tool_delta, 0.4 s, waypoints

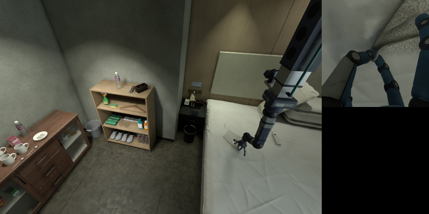R 974 1500 1135, -1 100 0, 96 1 27, 0, tips 0 -8 148, 90 0 145, -1 6 148, -89 0 145. Base. Camera 1529, 0 60 80, 100 0 0

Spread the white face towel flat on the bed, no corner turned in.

R491505504500500500500t500531477i500500500m500459464r499500500 B500500500
